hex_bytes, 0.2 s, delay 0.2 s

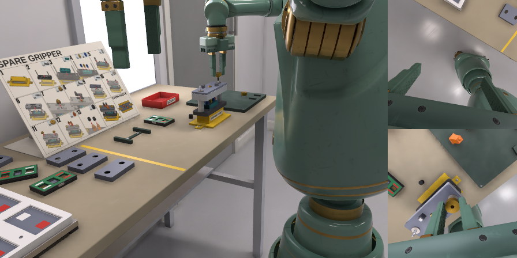R 71 256 1220, 0 100 1, 87 0 49, 25. L -83 78 532, 0 100 0, 26 0 97, 110. Base. Camera 400, -1 35 94, 100 4 0

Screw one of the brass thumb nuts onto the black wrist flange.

7FF801837800800800D97800800800800800800000800800800
